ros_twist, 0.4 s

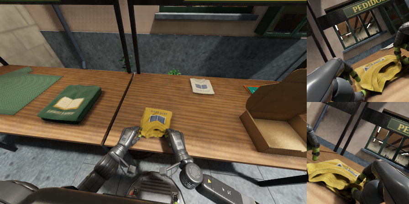R 346 -32 856, 60 34 -72, 74 10 67, 0, tips 16 38 123, 16 58 124, 7 43 70, -10 40 61, -21 40 56. L 338 115 856, 60 -35 -72, -74 10 -67, 11, tips 15 -29 125, 15 -65 125, 7 -44 74, -10 -40 66, -21 -39 60. Base. Camera 82 9 1401, 67 8 -73, 11 -99 0

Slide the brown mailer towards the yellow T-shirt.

right_twist: {linear: {x: -0.005, y: -0.005, z: 0.007}, angular: {x: 0.00, y: 0.00, z: 0.00}}
right_gripper: {position: 0.003}
right_thumb: {thumb_x: -0.001, thumb_y: -0.004, thumb_z: 0.001}
right_index: {index_x: -0.001, index_y: 0.005, index_z: 0.002}
right_middle: {middle_x: 0.000, middle_y: 0.000, middle_z: 0.004}
right_ring: {ring_x: 0.000, ring_y: 0.000, ring_z: 0.006}
right_little: {little_x: -0.001, little_y: 0.000, little_z: 0.003}
left_twist: {linear: {x: -0.005, y: 0.004, z: 0.008}, angular: {x: 0.00, y: 0.00, z: 0.00}}
left_gripper: {position: 0.011}
left_thumb: {thumb_x: 0.000, thumb_y: 0.000, thumb_z: 0.000}
left_index: {index_x: 0.000, index_y: 0.000, index_z: 0.000}
left_middle: {middle_x: 0.000, middle_y: 0.000, middle_z: 0.000}
left_ring: {ring_x: 0.000, ring_y: 0.000, ring_z: 0.000}
left_little: {little_x: 0.000, little_y: 0.000, little_z: 0.000}
cmd_vel: {linear: {x: 0.000, y: 0.000}, angular: {z: 0.000}}
